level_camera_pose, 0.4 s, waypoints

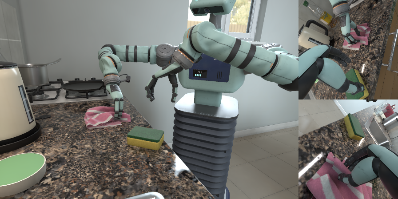R -116 243 623, -6 100 -4, 37 -2 -93, 12, tips 13 27 104, 18 51 105, 3 52 105. L 45 147 531, -2 100 -7, 97 0 -23, 52, tips 13 -7 105, 17 -71 105, 4 -72 105. Camera 266, 1 28 96, 100 -2 0
R471561406494600496537498407012t500500500i500500500m500500500 L511537383498600493597500477052t500500500i500500500m500500500

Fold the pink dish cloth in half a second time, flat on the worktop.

R471561406495600496537498407000t500506500i500493500m500492500
